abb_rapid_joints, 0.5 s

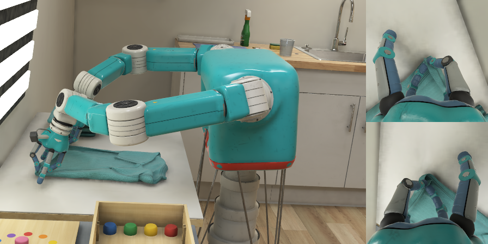R joints 87 32 -80 82 67 -73 -91, 583 -80 769, 36 0 -93, -89 28 -35, 0, tips 0 -7 120, 76 0 122, 0 5 118, -83 0 119. L joints 78 40 -71 85 -119 77 73, 598 154 766, 37 2 -93, 91 16 37, 0, tips 0 8 120, 75 0 122, 0 -5 118, -83 0 119. Torso joints 311. Base. Camera 297 1572 1343, -6 -96 -28, -100 4 8
T_ROB_R: MoveAbsJ [86.6,32.1,-80.3,82.1,66.9,-73.0,-91.5], vmax, fine, tool0;
T_ROB_R: g_MoveTo 0.0;
T_ROB_R: Set_thumb [0.0,-7.5,120.4];
T_ROB_R: Set_index [75.7,0.0,121.5];
T_ROB_R: Set_middle [0.0,4.9,118.4];
T_ROB_R: Set_ring [-83.4,0.0,118.6];
T_ROB_L: MoveAbsJ [77.7,39.8,-70.6,85.2,-118.9,76.7,73.1], vmax, fine, tool0;
T_ROB_L: g_MoveTo 0.3;
T_ROB_L: Set_thumb [0.0,8.3,120.3];
T_ROB_L: Set_index [75.2,0.0,121.6];
T_ROB_L: Set_middle [0.0,-5.4,117.8];
T_ROB_L: Set_ring [-83.1,0.0,118.7];
Set_torso [311.0];
Set_base [0.0,0.0,0.0];

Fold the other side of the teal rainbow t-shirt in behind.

T_ROB_R: MoveAbsJ [86.9,30.8,-82.3,78.1,63.2,-68.5,-100.9], vmax, fine, tool0;
T_ROB_R: Set_thumb [0.0,14.8,102.3];
T_ROB_R: Set_index [76.1,0.0,121.3];
T_ROB_R: Set_middle [0.0,-22.8,92.9];
T_ROB_R: Set_ring [-84.8,0.0,117.5];
T_ROB_L: MoveAbsJ [77.4,39.0,-72.0,83.0,-124.5,71.9,71.2], vmax, fine, tool0;
T_ROB_L: g_MoveTo 0.0;
T_ROB_L: Set_thumb [0.0,-13.8,102.2];
T_ROB_L: Set_index [75.9,0.0,121.5];
T_ROB_L: Set_middle [0.0,21.2,94.1];
T_ROB_L: Set_ring [-84.7,0.0,117.6];
